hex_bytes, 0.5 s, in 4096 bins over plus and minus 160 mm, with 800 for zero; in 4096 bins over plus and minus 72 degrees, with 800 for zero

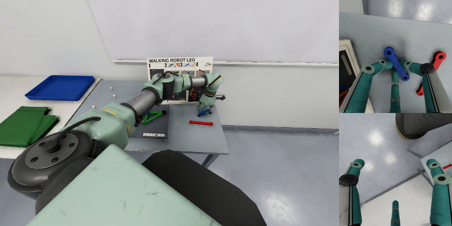R 448 232 59, 0 100 0, -39 0 92, 142, tips 0 -82 147, 71 41 147, -71 41 147. L 226 567 494, 0 100 0, 54 0 -84, 18, tips 0 20 146, 13 -9 146, -14 -9 146. Base. Head 33 50. Camera 581, 0 76 65, 100 0 0

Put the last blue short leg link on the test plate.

7FB80180280080080000080080080080080080080080080071E7C34BC800800800F9F80080080080E80980A7EE8087FD800800800800800
